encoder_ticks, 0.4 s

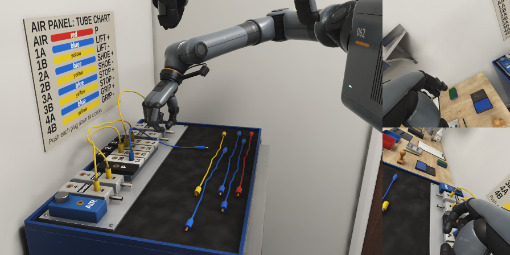R joints 40 83 -49 114 99 -45 -15, 545 -239 109, -6 7 -100, 64 77 2, 6, tips 17 30 108, 25 62 108, 6 44 75, -13 40 67. L joints 71 128 -44 114 -63 73 -164, 421 332 441, 0 0 -100, -100 0 0, 96, tips 17 13 122, 29 -106 123, 6 -107 125, -18 -107 121. Torso joints 795. Base. Camera 460 652 453, 1 -94 -35, -100 -1 0
2508,2989,1495,3345,3169,1534,1876,6,17,30,108,25,62,108,6,44,75,-13,40,67,2858,3504,1545,3341,1327,2877,177,96,17,13,122,29,-106,123,6,-107,125,-18,-107,121,795,0,0,2048

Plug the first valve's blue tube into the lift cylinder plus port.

2527,2925,1539,3172,3399,1228,1536,7,18,30,108,25,62,108,6,44,75,-13,40,67,2858,3506,1542,3343,1328,2874,175,96,17,13,122,29,-106,123,6,-107,125,-18,-107,121,796,0,0,2048
